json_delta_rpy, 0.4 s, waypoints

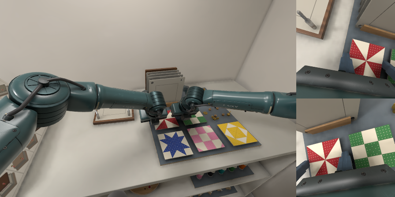R 534 -251 26, 42 2 -91, -2 -100 -4, 0. L 534 -119 25, 42 -4 -91, 0 -100 4, 0. Base. Head -12 38. Camera 114 -17 497, 77 -16 -61, -20 -98 0

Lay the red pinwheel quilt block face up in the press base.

{"right": {"position": {"x": -1.1, "y": 6.0, "z": 16.0}, "rotation": {"roll": 0.7, "pitch": 0.2, "yaw": 0.6}}, "left": {"position": {"x": -0.9, "y": -4.8, "z": 16.7}, "rotation": {"roll": -0.8, "pitch": 0.0, "yaw": -0.4}}, "base": {"forward": 0.1, "left": 0.2, "turn_left": 0.0}, "head": {"pan": 0.1, "tilt": 0.0}}
